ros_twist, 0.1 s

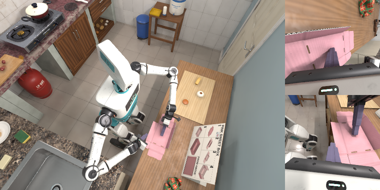R 312 -121 13, 15 69 -71, 98 -22 -1, 0. L 432 -58 16, 3 -65 -76, 2 -76 65, 0. Base. Camera 424 -457 1356, -20 44 -87, 91 42 0

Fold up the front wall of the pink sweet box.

right_twist: {linear: {x: 0.017, y: 0.003, z: 0.052}, angular: {x: 0.00, y: 0.00, z: 0.00}}
right_gripper: {position: 0.000}
left_twist: {linear: {x: 0.000, y: 0.000, z: 0.000}, angular: {x: 0.00, y: 0.00, z: 0.00}}
left_gripper: {position: 0.000}
cmd_vel: {linear: {x: 0.000, y: 0.000}, angular: {z: 0.00}}
